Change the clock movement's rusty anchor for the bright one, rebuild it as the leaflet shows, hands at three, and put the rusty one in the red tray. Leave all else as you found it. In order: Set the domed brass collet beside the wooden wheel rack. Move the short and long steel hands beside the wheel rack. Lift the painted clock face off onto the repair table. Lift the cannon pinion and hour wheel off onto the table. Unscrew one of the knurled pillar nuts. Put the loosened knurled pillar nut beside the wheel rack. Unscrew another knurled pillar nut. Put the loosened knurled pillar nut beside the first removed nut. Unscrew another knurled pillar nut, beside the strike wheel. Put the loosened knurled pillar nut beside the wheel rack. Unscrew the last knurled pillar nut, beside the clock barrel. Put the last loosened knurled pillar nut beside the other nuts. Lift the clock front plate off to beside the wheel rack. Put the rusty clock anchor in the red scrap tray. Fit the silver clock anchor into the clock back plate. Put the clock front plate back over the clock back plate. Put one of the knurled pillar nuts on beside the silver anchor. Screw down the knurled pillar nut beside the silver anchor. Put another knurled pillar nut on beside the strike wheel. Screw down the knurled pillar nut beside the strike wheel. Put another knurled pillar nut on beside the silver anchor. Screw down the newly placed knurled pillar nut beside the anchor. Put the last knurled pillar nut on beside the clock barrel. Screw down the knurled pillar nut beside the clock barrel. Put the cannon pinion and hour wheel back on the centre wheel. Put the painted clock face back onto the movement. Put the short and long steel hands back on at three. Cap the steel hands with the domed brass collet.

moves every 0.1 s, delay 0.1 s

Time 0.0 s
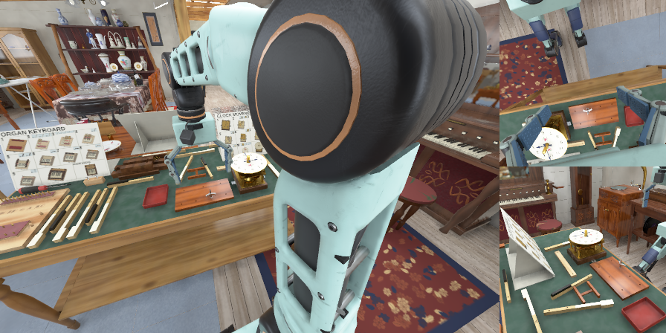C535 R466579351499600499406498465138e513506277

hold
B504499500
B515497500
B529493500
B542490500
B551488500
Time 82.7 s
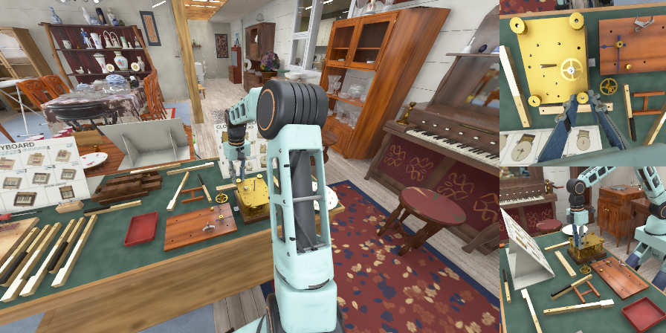C535 R487621398498600499412498452025e516522320

R500500500500485500500
R501500500500485500500
R501500500500485500500
R501500500500485500500
R501500500501485500500
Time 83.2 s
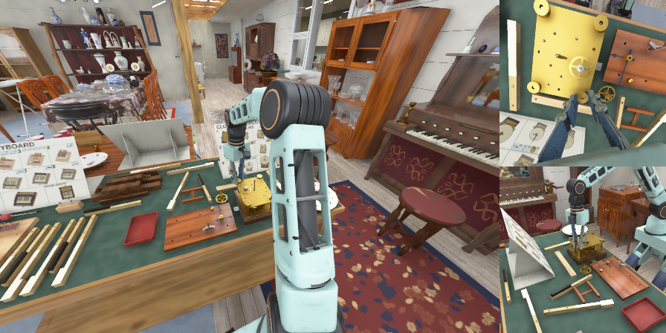C535 R487621398498600499432498427025e518523320

R501500500500485500500
R500500501500485499500
R500500501500485499500
R501500501501485500500
R501499500501485500500
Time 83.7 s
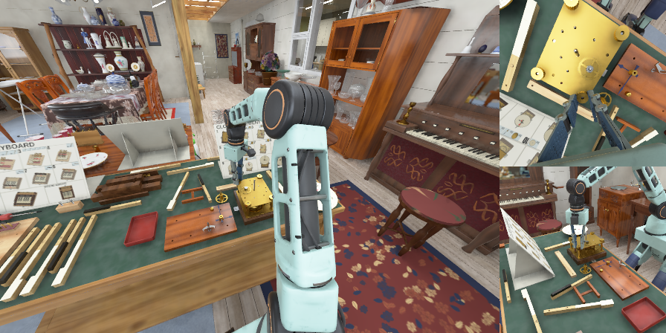C535 R487621398499600498456498410025e519523321

R500499500500485500500
R500499500500485500500
R500499500500488500500
R501499500500493500500
hold
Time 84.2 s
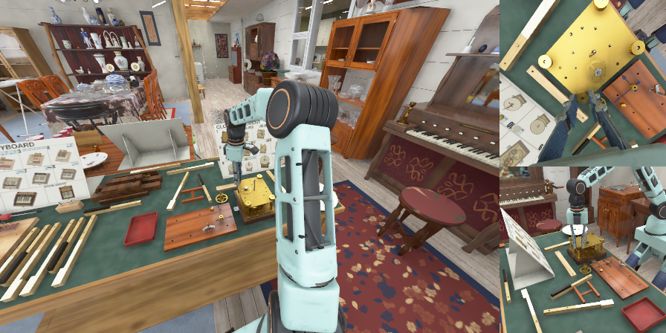C535 R486621398499600498482498402025e521523321

hold
hold
R500499500500488500500
R500499500501473500500
R500499500501465500500
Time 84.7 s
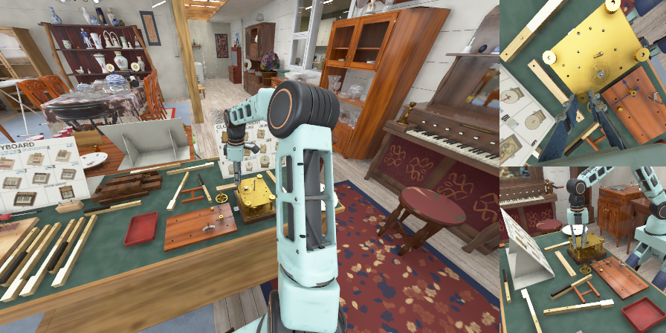C535 R486621398499600498491498400025e521524321

R500499500500464500500
R501499500500464500500
R501499500501463500500
R501499500501464500500
R500499500500464500500
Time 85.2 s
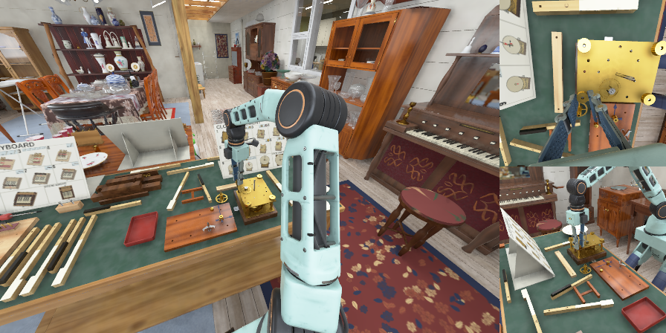C535 R486621397501600499562498421025e526525323

R500499500500463500500
R501499500501463500500
R501499500501464500500
R501499500500464500500
R500499500500464500500
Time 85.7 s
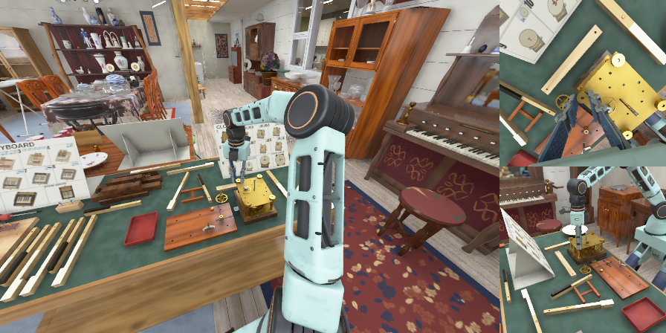C535 R486621396502600500598498480025e530526324

R500499500500464500500
R500499500500465500500
R500499500500476500500
hold
hold
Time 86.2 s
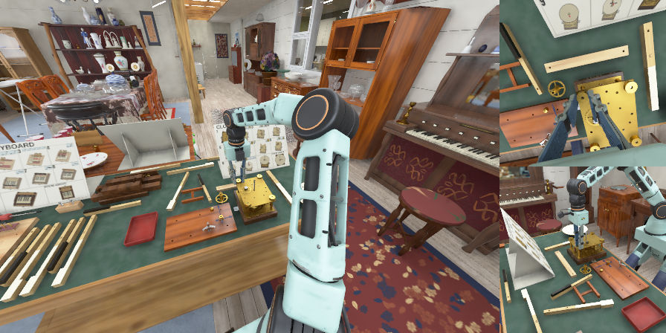C535 R486621396501600501594498535025e534529326

R500500500500500500500
hold
R500499500
hold
R500498499
hold
R500500500
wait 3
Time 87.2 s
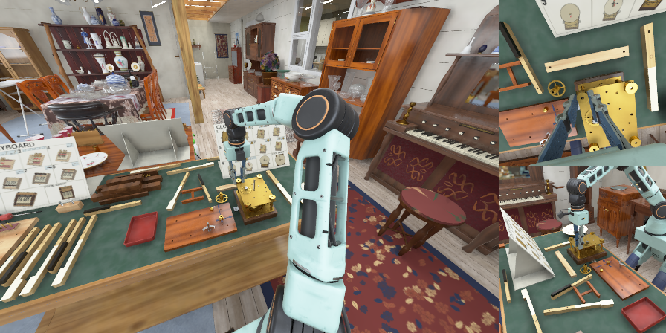C535 R486621396501600501594498535025e534529326

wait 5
R500500499
hold
hold
hold
hold
R500500500
hold
hold
R500500500500500500515
R500500500500500500514
hold
hold
hold
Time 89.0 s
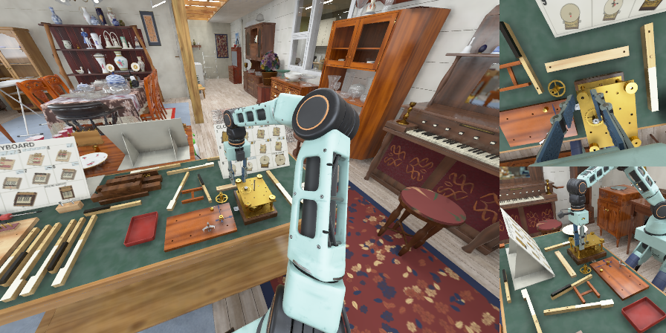C535 R486621396501600501594499535038e534529326

hold
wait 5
R500500500500503500500
R500500500500514500500
R500500500500525500500
R499500501500529500500
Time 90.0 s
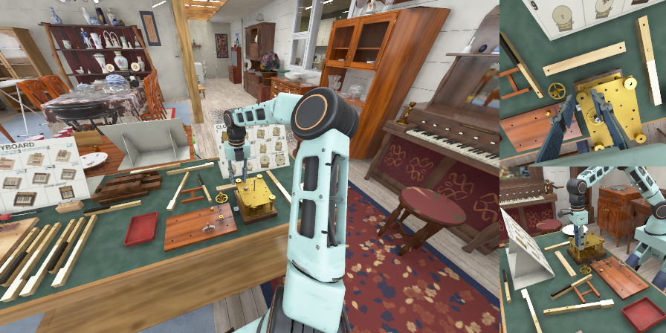C535 R486621396501600501597499526039e534528326

R499500501500530500500
R500500501500531500500
R500499501500531500500
R500500500500530500500
R499500500500530500500
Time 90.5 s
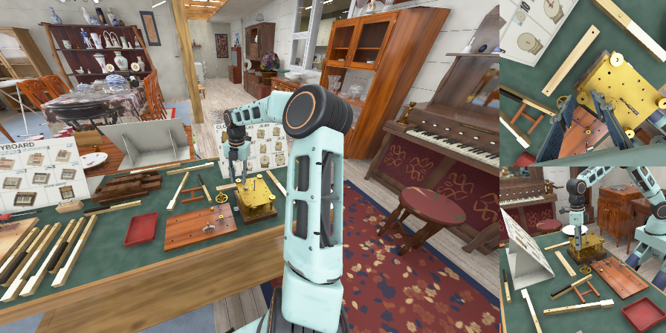C535 R486621397501600499593499463039e529526324

R500500500500530500500
R500500500500530500500
R500500500500530500500
R500500500500530500500
R501500500500530500500
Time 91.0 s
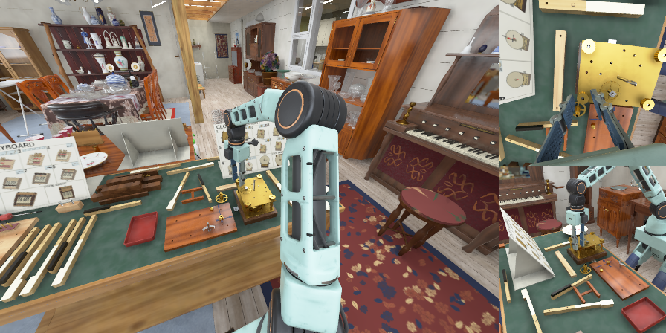C535 R486621398501600499558499418039e525525322

R500500500500530500500
R500500500500530500500
R499500500500530500500
R500499500500530500500
R500499500500530500500
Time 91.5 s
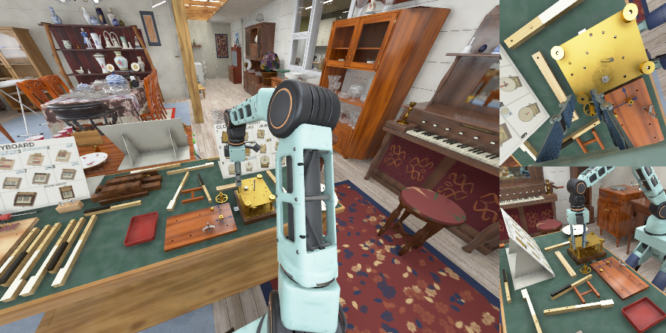C535 R486621398500600499503499400039e521523321

R500500500500530500500
R500501500500531500500
R500500500500530500500
R500500500500530500500
R500500500500530500500
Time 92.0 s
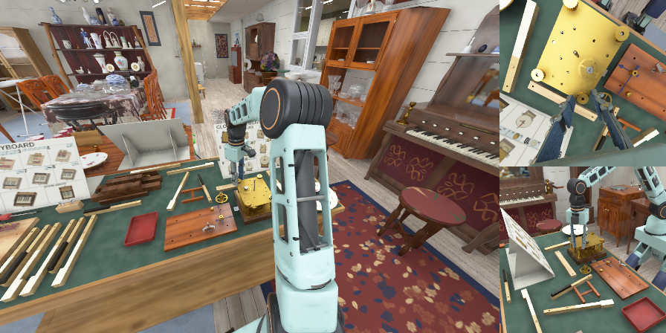C535 R487621398499600499453499412039e517522319

R500500500500530500500
R500500500500529500500
R499500500500530500500
R500500500500528500500
R500500500500516500500
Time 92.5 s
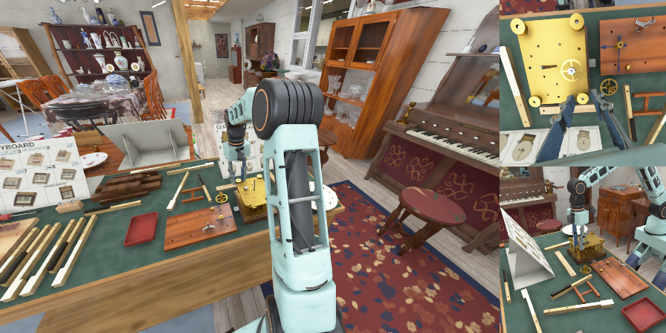C535 R487621397499600500410499457039e514522318

hold
R500500500
hold
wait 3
R500500500500500501461
hold
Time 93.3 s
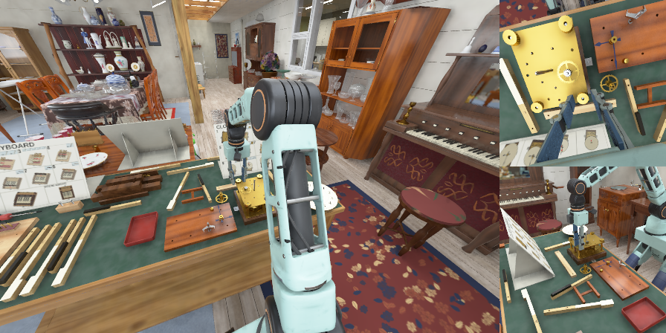C535 R488621397499600500406499465039e513522318

R500500500500500500500
R500500500
hold
hold
hold
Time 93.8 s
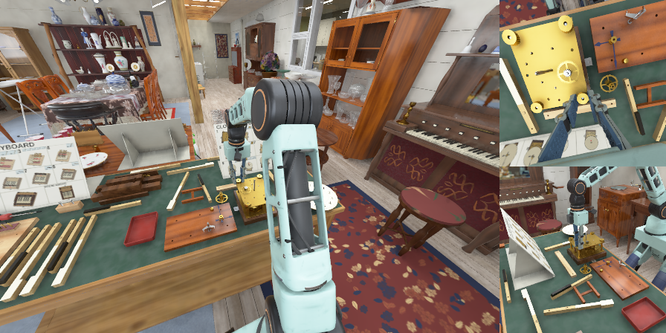C535 R488621397498600500406498465025e513522318

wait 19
R500500500500496500500
R500500500500482500500
R500500500500468500500
R500500500500462500500
R500500500500461500500
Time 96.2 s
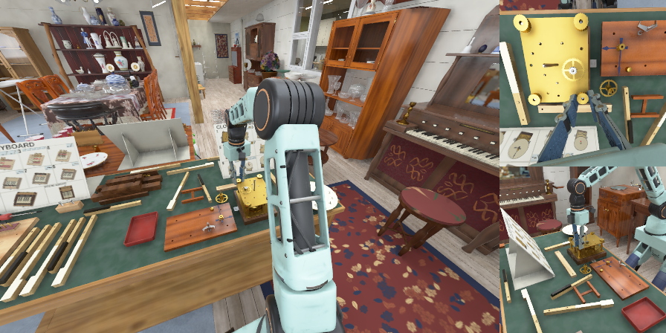C535 R487621397498600500414498448025e515522319

R500500500500461500500
R500500500500461500500
R500500500500461500500
R500500500500461500500
R500500500501462500500
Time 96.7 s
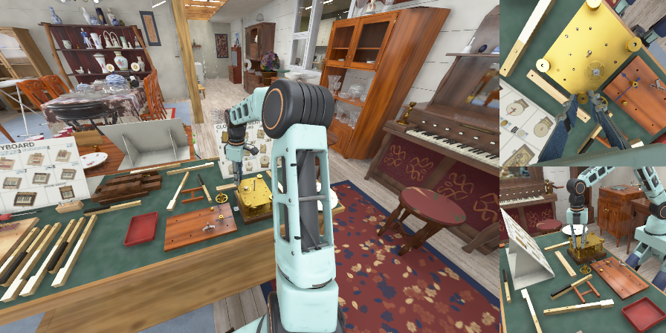C535 R487621398499600498480498402025e519523320

R500500500501462500500
R500500500501461500500
R500500500500461500500
R500500500500460500500
R500500500501461500500
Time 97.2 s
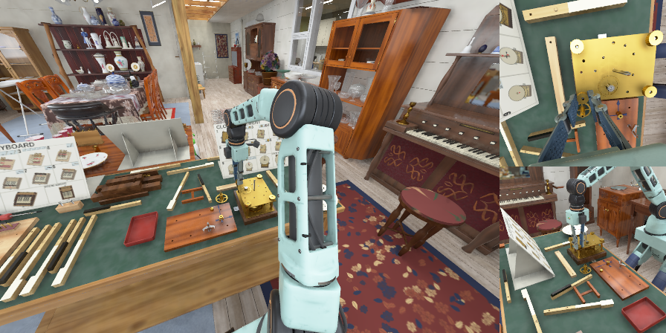C535 R486621398500600498545498411025e523524322

R500500500501461500500
R500500500500461500500
R500500500500461500500
R500500500500461500500
R500500500500461500500
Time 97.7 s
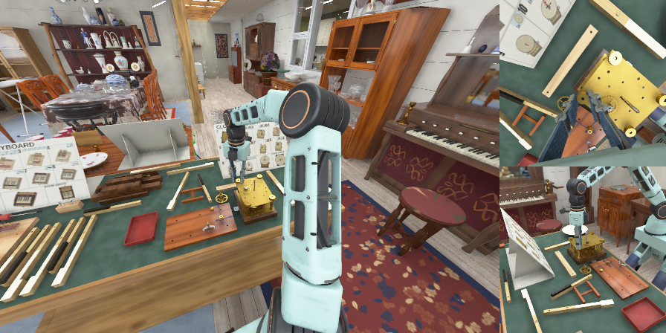C535 R486621397502600500596498473025e528526323

R500500500500461500500
R500500500500464500500
R500500500500479500500
hold
hold
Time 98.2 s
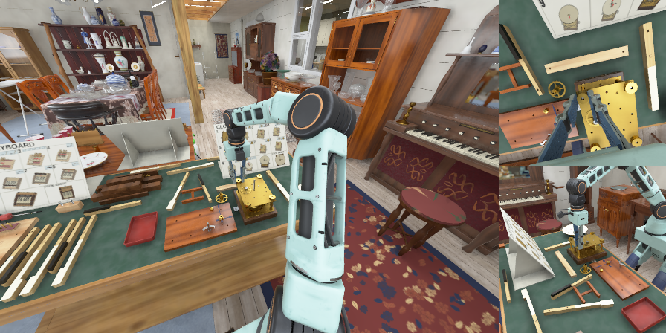C535 R486621396501600501594498534025e532528325

R500500500500500500500
hold
hold
R500499500
hold
R500498500
R500500500
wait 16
R500500500500500500514
hold
hold
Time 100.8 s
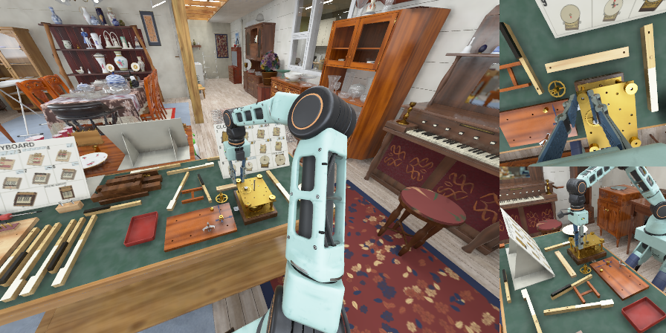C535 R486621396501600501594498535029e532528325

hold
hold
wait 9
R500500500500500500461
hold
hold
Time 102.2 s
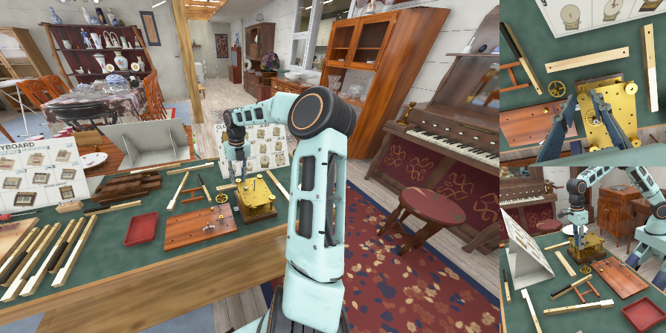C535 R486621396501600501594498535028e532528325

hold
hold
hold
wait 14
R500500500500500500515
R500500500500500500514
